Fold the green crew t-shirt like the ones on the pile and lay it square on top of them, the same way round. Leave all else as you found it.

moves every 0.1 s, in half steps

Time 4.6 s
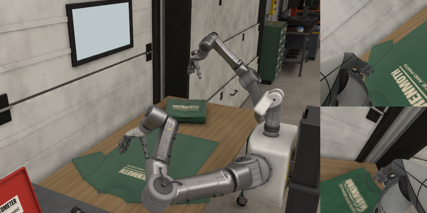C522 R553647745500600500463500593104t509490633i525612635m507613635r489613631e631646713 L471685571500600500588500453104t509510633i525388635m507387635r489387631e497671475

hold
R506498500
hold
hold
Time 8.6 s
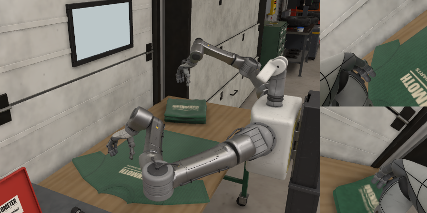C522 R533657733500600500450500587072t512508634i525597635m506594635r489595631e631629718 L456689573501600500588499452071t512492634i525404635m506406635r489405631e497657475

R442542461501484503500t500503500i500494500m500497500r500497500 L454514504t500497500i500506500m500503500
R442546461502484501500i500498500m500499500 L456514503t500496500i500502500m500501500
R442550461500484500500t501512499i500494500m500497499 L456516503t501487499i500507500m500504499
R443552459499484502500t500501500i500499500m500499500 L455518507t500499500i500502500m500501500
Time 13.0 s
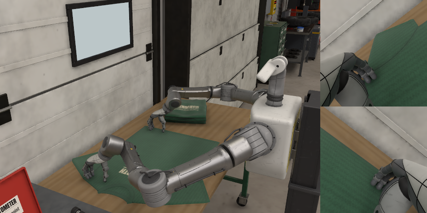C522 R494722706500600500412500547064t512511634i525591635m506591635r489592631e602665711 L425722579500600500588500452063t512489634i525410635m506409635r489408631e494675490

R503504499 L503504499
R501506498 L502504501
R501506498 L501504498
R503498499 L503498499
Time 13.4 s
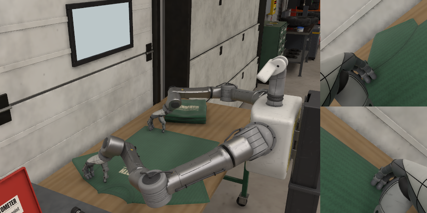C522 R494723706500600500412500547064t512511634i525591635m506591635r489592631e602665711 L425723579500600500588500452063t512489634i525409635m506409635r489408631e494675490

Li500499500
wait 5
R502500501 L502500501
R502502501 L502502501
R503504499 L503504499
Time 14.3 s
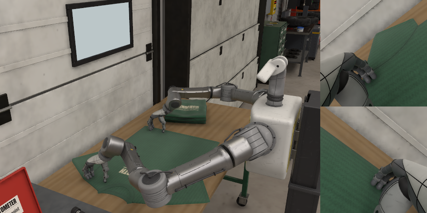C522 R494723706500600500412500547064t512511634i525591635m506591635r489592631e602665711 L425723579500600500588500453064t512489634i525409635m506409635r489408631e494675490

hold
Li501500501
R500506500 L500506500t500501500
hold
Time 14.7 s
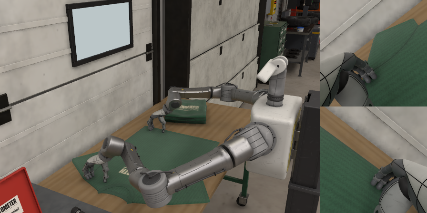C522 R494723706500600500412500547064t512511634i525591635m506591635r489592631e602665711 L425723579500600500588500453063t512489634i525409636m506409635r489408631e494675490

Rt500501500i500499500 Lt500499500r500501500
Rt500502500r500496500 Lr500504500
Rt501511500i500494500m500497500r500494500 Lt501489500i500504500m500503500r500506500
Rt501519498i500489499m500495499 Lt501480498i499510499m500506499
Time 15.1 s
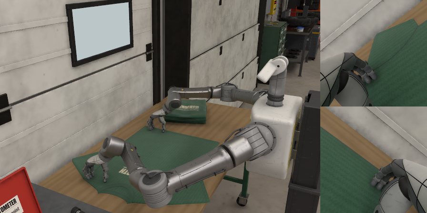C522 R494723706500600500412500547062t512512634i525590635m506591635r489589631e602665711 L425723579499600500588501453061t512487634i525410636m506409635r489411631e494676490

Rt502525496i499486499m500493499r500496500 Lt502474496i499514498m500508499r500503500
Rt502529494i499483498m500490499r500495500 L503506499t502471493i499519497m500511498r500504500
R503504499t500516497i499489499m500491500r500493500 Lt500484496i499513498m500510499r500507500
Rt499504500m500493500r500491500 Lt499498500i500506499m500507500r500510500
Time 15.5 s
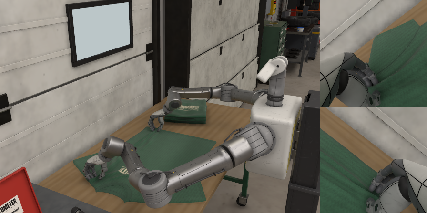C522 R494723706500600500412500547018t517541630i524573634m506579634r489581631e602665711 L425723579500600500588500452015t518457629i524428633m506423633r489419631e494676490

R504504500t498495502i500497500m500495501r500491500 Lt497507503i500501501m500504501r500509500
Rt498493502i501500501m500498501r500495500 L503504499t497508503i501499501m500501501r500505500
Rt497489502i501504501m500501501r500501500 Lt497511503i501496502m500498502r500499500
Rt497486502i501507501m500504501r500506500 Lt497514502i501493501m500495501r500495500
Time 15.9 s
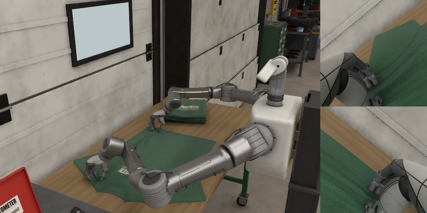C522 R494723706499600500412500547026t516532632i524573634m506576634r489576631e602665711 L425723579500600500588501453026t516468633i524427634m506424634r489424631e494676490

Rt498487502i501508501m500505501r500506500 Lt498513502i501492501m500495501r500494500
Rt498488502i501508501m500505501 Lt498511501i500492501m500495501
Rt498491501m500504501 Lt499509501i500493501m500496501
Rt499492501i500505501m500503501 Li500494501
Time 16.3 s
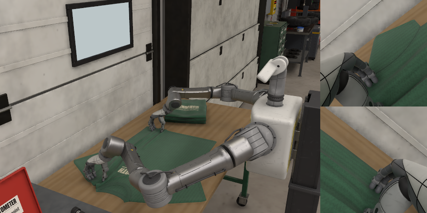C522 R494723706500600500412500547042t514522634i525580635m506580635r489581631e602665711 L426723579500600500588500452043t514479634i525421635m506420635r489419631e494676490

Rt499497501i500503501r500499500 Lt500502501i500496501m500498501r500501500
Rt500500501i500501500m500501500r500497500 Lt500498500i500499501r500504500
Rt501512498i500494499m500498499r500495500 Lt501488498i500505499m500502499r500506500
Rt502522495i499488498m500494499 L501506498t502478495i499511498m500505499
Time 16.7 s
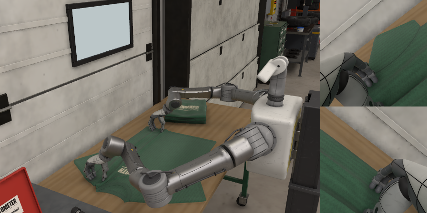C522 R494723706500600500412500547039t514525634i525579635m506580634r489577631e602665711 L425723579500600500588500452037t515474633i525422635m506421635r489423631e494676490

R500506500t503530492i499484497m500492499 Lt502474493i499514497m500507498
Rt503530489i498482496m500490498r500497500 Lt502471490i499517496m500510498r500502500
Rt501519492i499486496m500491498r500495500 Lt501480492i499514496m500509498r500504500
Rt499509497i499491498m500493499r500494500 L503504499t500489496m500507499r500506500
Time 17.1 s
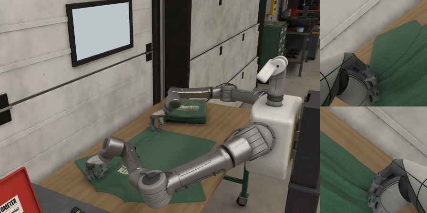C522 R494723706500600500412500547000t519551626i524566633m506569632r489572631e602665711 L425723579500600500588500452000t519449627i524434632m506432632r489427631e494676490

Rt498503500i500493498m500496500r500495500 Lt498496499i499507498m500504500r500506500
R503504499t498498503i500496500m500498501r500496500 L503504499t498501502i500505500m500501501r500505500
Rt497494503i500497500m500499501r500496500 Lt497505504i500503501m500499502r500504500
Rt497492504i500499501m500500501r500496500 L503506499t497508504i501501501r500503500
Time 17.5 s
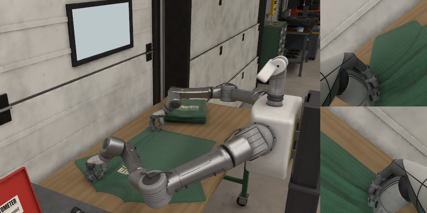C522 R494723706500600500412500547001t519548629i524564633m506567633r489567631e602665711 L425723579500600500588500452002t518453630i524436633m506433633r489433631e494676490

R503506499t498492503i500500501m500500501r500496500 Lt498507503m500500501r500503500
Rt498493503i500501501r500498500 Lt498506502i500499501m500500501r500501500
Rt498490504i501504502m500502502r500502500 Lt498509503i501495502m500497502r500498500
Rt498493502i501504501r500502500 Lt499507503r500498500
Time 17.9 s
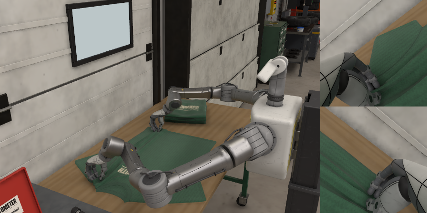C522 R494723706499600500412500547008t517541632i524564634m506566634r489565631e602665711 L425723579500600500588501453008t517459632i524436634m506433634r489435631e494676490

Rt499499501i500501501m500501501r500498500 Lt499500501i500498501m500499501r500502500
Rt500504499i500498500m500499500 L501508498t500494499i500502500m500501500
Rt500504499 Lt500494498m500502500
R503506499t500510497i500494498m500497499r500498500 L501506498t501488496i499506498m500504499r500502500
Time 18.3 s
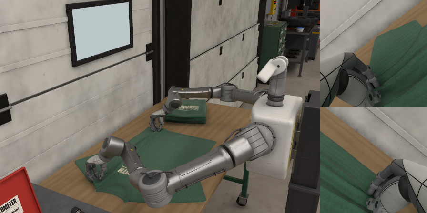C522 R494723706499600500412500547006t517543632i524564635m506566634r489563631e602665711 L425723579500600500588500452005t518456632i525436634m506434634r489437631e494676490

R503506499t501516494i499490497m500495498 L503506499t501487495i499508498m500505499
Rt502525488i498485494m500492497 Lt502479490i498513495m500507497
Rt503527486i498483493m499491497 Lt503474486i498516493m500508497r500501500
R503504499t503526486r500499500 Lt503473485i498517493r500501500
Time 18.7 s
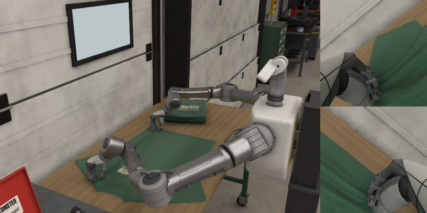C522 R494723706500600500412500547000t519550630i525562634m506562633r489562631e602665711 L425723579500600500588500452000t518452631i524437634m507438633r489438632e494676490

Rt503526486i497482492m499492497r500498500 Lt503473485m499507497
Rt502520489m500493497 L503506499t503473485i498518493m499508497r500501500
R501506498t502521489i496483493m500492497r500498500 Lt503473485r500502500
Rt501519490r500498500 Lt503473485
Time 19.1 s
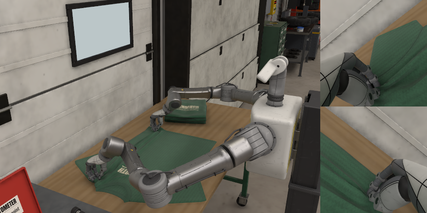C522 R494723706500600500412500547000t520556628i524562634m506555631r489559631e602665711 L426723579500600500588500453000t519451631i525437634m506439633r489439632e494676490

Rt501519489i497481492 Lt503472485i497519492m500508497
R502506501t501519489i497479491m500497499r500498500 Lt503472485
Rt501520489 Lt503472485r500501500
Rt501520488 Lt503472485i496520492
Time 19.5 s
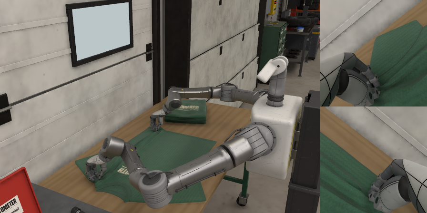C522 R494723706499600500412500547000t520556628i520564635m506553631r489557631e602665711 L425723579500600500588500453000t519451631i525437634m506439634r489441632e494676490

Rt501520488i501477490 Lt503472485
Rt502520488 Lt503472484m500509496
Rt501520488 Lt503471484i498521491r500501500
Rt501520488i498477490r500499500 Lt503471484
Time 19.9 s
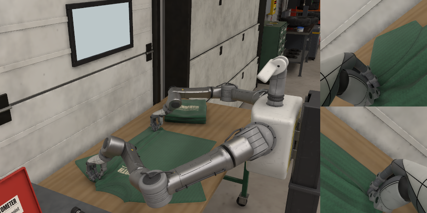C522 R494723706499600500412499547000t520557628i524563635m506553631r489557631e602665711 L426723579500600500588500452000t519451631i526438635m507439634r489441632e494676490

Rt501520488 Lt503471484
Rt501520488 Lt503471484m499509496
Rt501520488 Lt503471484i494519492r500501500
R503506499t501520488 L503506499t503471484
R503496497501500498500t501520488 L503498499498500499500t503471484
R505486498t501520488 L505488498t503471484m500510496
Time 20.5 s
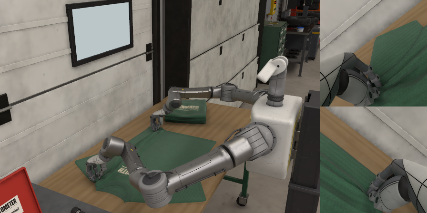C522 R494722706500600500412500547000t520557628i524563635m506553631r489556631e602665711 L426723579500600500588500453000t519450631i529439635m506439634r489443632e494676490

R508476496501500498500t501519489 L507478498498498499500t503471484
R510468497t501519489i497476490 L507466498t503471484r500501500
R512464496t501519489 L509460499t503471483i493520491m499511495
R512464496t501520488m500498500 L510462497t503471483
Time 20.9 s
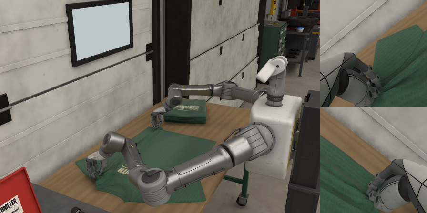C522 R496717706501600500412500547000t520558628i527562635m506553631r489556631e604662712 L427717578500600499588500453000t519450631i530440635m507439635r489443632e494673489

R498506499t497488506i498497500m501505505r500497500 L500508500t503471483
Rt498489506i497494500m501503505r500495500 Lt503471484i490516493
Rt498491505m501501503 Lt503471484
Rt499501500i497492497r500499500 Lt503472484
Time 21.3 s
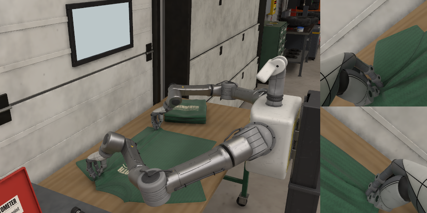C522 R495718706501600500412501547000t519551633i526561637m506554635r489552632e603662712 L426719579500600499588499453000t519448631i531440635m506439635r489444632e494674489

Rt501517492i496484493m500495497r500499500 Lt503472484i491519491m499512495r500501500
Rt504530483i495476489m499492495 Lt503472484i491520491
Rt504531482i495474488m499491495 Lt503472484
Rt503530483i495474488 Lt503473484i494523489
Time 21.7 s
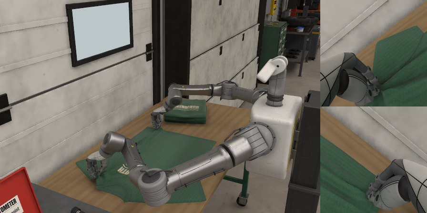C522 R495718706501600500412500547000t520555631i525562637m506549632r489551632e603662712 L426718579500600499588499453000t519447631i523434637m505440635r489445632e494674489

Rt503528483 Lt503473484i498528488
R503498499t503527483 Lt503474484m501510495
Rt501516492i495479492m500501501r500504500 L503496499t503474485
Rt501516492 Lt503475485
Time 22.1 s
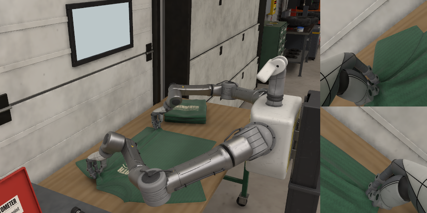C522 R495718706501600500412500547000t520556631i526562637m506546631r489552632e603662712 L426718579500600499588499453000t520445630i528436637m505441635r489445632e494674489

Rt501515492i496479492 Lt503475485
Rt500511495i499481493m500502501 Lt503475485i493525489r500501500
Rt500510495i499482493 Lt503475485
Rt500509496i497484494m500503501 Lt503475485
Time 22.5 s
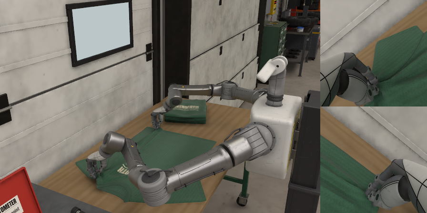C522 R495718706501600500412500547000t519555632i527561637m506547632r489555632e603662712 L426718579500600499588499453000t520445630i525435637m506441635r489445632e494674489

Rt500511495i495484494m500502501 Lt502475485i498527488
Rt501516492i495482493m500501500 Lt502475485
Rt501517492 Lt502475485
Rt501515492 Lt502475485
Rt501514493i494483493 Lt502475485
Rt501513494i493484494m500501501 Lt502475485
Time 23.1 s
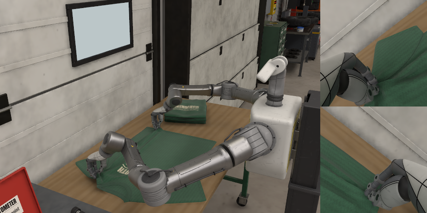C522 R495718706501600500412500547000t520555631i529559637m506548631r489555632e603662712 L426718579500600499588499453000t520445630i523434637m505441635r489445632e494674489

Rt501517491i493482492m500500501 Lt502475485
Rt501516492i494482492 Lt502475485
Rt501513494i496483493m500501501 Lt502475485
Rt501513494i496482493m500501500 Lt502475485
Rt501514493 Lt502475485
Rt501514493 Lt502475485
Rt501515493 Lt502475485
Rt501516492i494481492 Lt502475485
Rt501515492 Lt502475485
Rt501514493i495482493 Lt502475485
Rt501516492i496480492 Lt502475485
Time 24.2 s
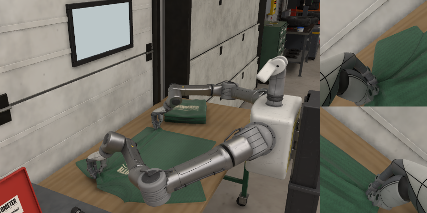C522 R495718706501600500412500547000t520555631i526561637m506548632r489555632e603662712 L426718579500600499588499453000t520445630i523434637m505441635r489445632e494674489

Rt501518491i495479491m500499500 Lt502475485
Rt501516492i494481492m501500500 Lt502475485
R503494499t501514493i495482493 L503494499t502475485
R506484496499500502500t501513494i498481493m500501501 L504484495502502501500t502475485
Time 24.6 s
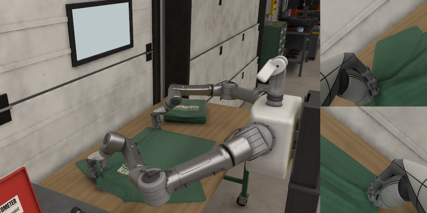C522 R495718706501600500412501547000t520555631i526561637m506548632r489555632e603662712 L426718579500600499588499453000t520445630i523434637m505441635r489445632e494673489

R508472495t500510495i496484494m500502501 L507472492t502475485
R510466491t500508497i495486495 L510468491t502475485
R511466489t500508496 L512466490t502475485
R512468490t500511495i495484494 L512466490t502475485
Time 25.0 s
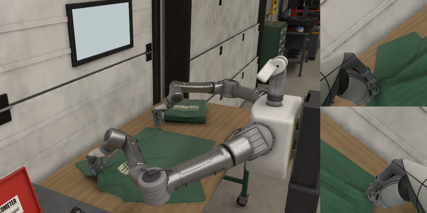C522 R497712704500600500412500547000t519555632i527560637m506548632r489555632e605659713 L428712577500600500588500453000t520445630i523434637m505441635r489445632e494671487

R514468492t500508496i495486494m500502501 L514464490t502475485
R515468493t500510495i495485494 L516466491t502475485
R518468492t501512494i496483493m500501501 L519468490t502475485
R521472491t502520490i496478491m500499500 L519470490t502475485
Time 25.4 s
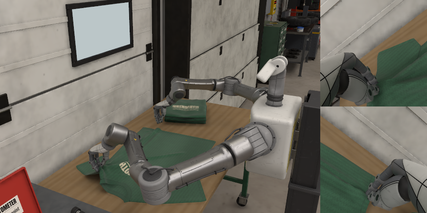C522 R500706703500600500412500547000t519555631i525561637m506548632r489555632e607656714 L431706575500600500588500453000t520445630i523434637m505441635r489445632e494668484

R517476489t502521488i496477490m500498499 L516474491t502475485
R510486495t501516492i494481492m500500499 L510484495t502475485
R504494500t500508496i493488495m500502501 L505494498500500500500t502475485
Rt501519490i497477490m500499500 Lt502475485
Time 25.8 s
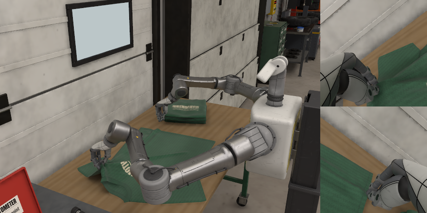C522 R502703702500600500412500547000t520556631i526562637m506548631r489555632e608654715 L433703574500600500588500453000t520445630i523434637m505441635r489446632e495666482

Rt502520489i495476490 Lt502475485
Rt501518490i495478490 Lt502475485
Rt501515493i497479492m500501500 Lt502475485
Rt501515493m500501500 Lt502475485
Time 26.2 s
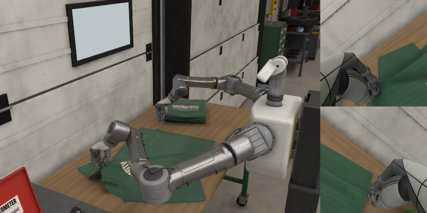C522 R502703702500600500412500547000t520556631i521563637m506547632r489555632e608654715 L433703574500600500588500453000t520445630i523434637m505441635r489446632e495666482

Rt501518490i500476490m500500499 Lt502475485
Rt500510495i495483493m500501501 Lt502475485
Rt500508496i493486495m500502501 Lt502475485
Rt501515492i491485493m500499500 Lt502475485
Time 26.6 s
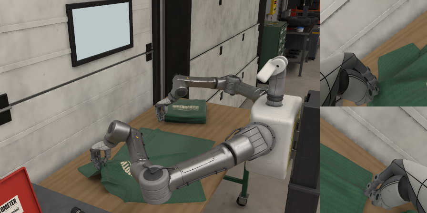C522 R502703702500600500412500547000t520557631i529559637m506548632r489555632e608654715 L433703574500600500588500453000t520445630i523434637m505441635r489446632e495666482

Rt501515492i493482492 Lt502475485
Rt501514493m500499500 Lt502475485
Rt501516492i496478491m500499500 Lt502475485
Rt501515492i495479492 Lt502475485
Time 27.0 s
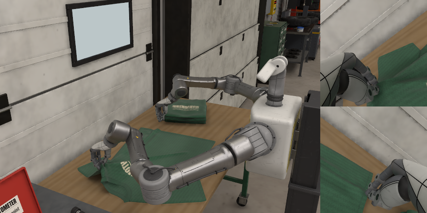C522 R502703702500600500412500547000t520557631i527561637m506548632r489555632e608654715 L433703574500600500588500453000t520445630i523434637m505441635r489446632e495666482

Rt500512494i494482493m500501500 Lt502475485
Rt500506497i493488495m500502500 Lt502475485
Rt500507497m500502501 Lt502475485
Rt501513493i494482492m500499500 Lt502475485
Rt501518490i494479491m500498499 Lt502475485
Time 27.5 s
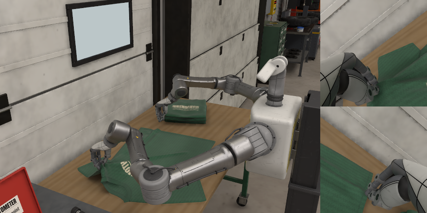C522 R502703702500600500412500547000t520556631i527560637m506548632r489555632e608654715 L433703574500600500588500453000t520445630i523434637m505441635r489446632e495666482

Rt501516492i494480492m500499499 Lt502475485
Rt501515492 Lt502475485
Rt501514493i491486494 Lt502475485
Rt500512494 Lt502475485
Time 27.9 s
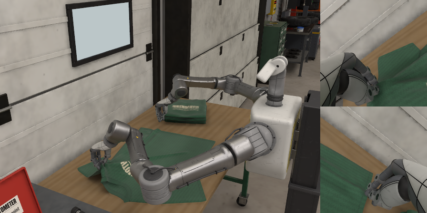C522 R502703702500600500412500547000t520557630i527561637m506548631r489555632e608654715 L433703574500600500588500453000t520445630i523434637m505441635r489446632e495666482

Rt501513493i494481492 Lt502475485
Rt501513493 Lt502475485
Rt501514492i496479491 Lt502475485
Rt501517491i496478491 Lt502475485
Rt501519490i494477490m500499500 Lt502475485
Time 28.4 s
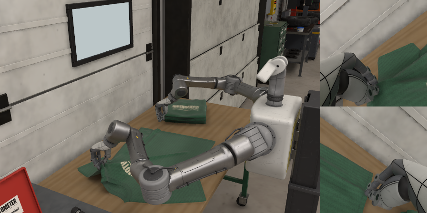C522 R502703702500600500412500547000t520558630i530558636m506548631r489555632e608654715 L433703574500600500588500453000t520445630i523434637m505441635r489446632e495666482

Rt502519489m500498499 Lt502475485
Rt501514493i491486494m500499500 Lt502475485
R498500499t499504497i493492496m500507502r499507501 Lt502475485
R492502499t494475505i497512501m501529506r499526503 Lt502475485
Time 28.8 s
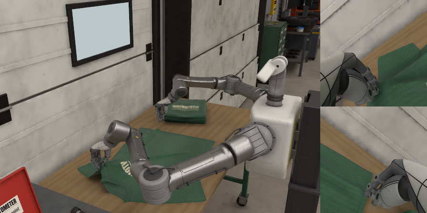C522 R501703702500600500412500547000t520558630i529559637m506549632r489556632e608654715 L433703574500600500588500453000t520445630i523434637m505441635r489446632e495666482

R484504498t491453506i498536501m502549505r500537501 Lt502475485
R482504497500498500500t491447505i497541499m501541503r500536499 Lt502475485
R479506499t494461500i499526499m499522499 Lt502475485
R479508499i498513497m499511497r500512498 Lt502475485
